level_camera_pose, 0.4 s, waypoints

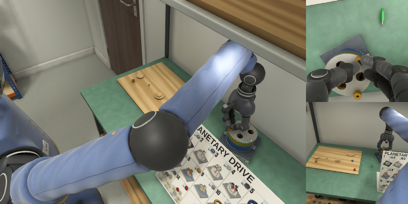R 313 728 584, 1 100 0, -36 1 93, 2, tips 0 -4 174, 15 16 176, -15 25 178. Base. Camera 844, -1 71 71, 100 2 0
R578682396501600500464501593002t500500500i500500500m500500500 B500500500

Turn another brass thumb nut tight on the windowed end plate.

R577683395500600500541500591000t500517490i500476488
